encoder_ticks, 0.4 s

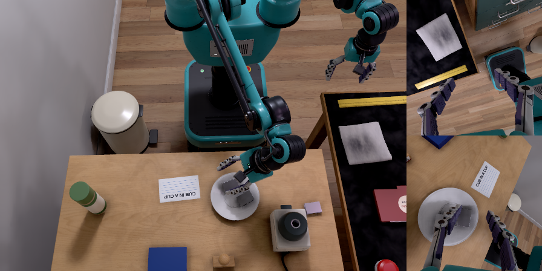R joints -21 63 106 -31 101 85, 713 -50 68, 0 -54 -84, -92 -33 21, 62. L joints 25 6 127 0 90 -32, 397 344 114, 0 -1 -100, -13 -99 1, 96. Torso joints 110. Camera 1032 -101 1040, -43 -2 -90, 2 100 -3
1807,2766,3254,1699,3198,3014,62,2327,2117,3491,2052,3070,1684,96,110

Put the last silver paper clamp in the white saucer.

1875,2611,3330,1687,3167,2952,114,2241,2250,3475,2070,3063,1555,54,110
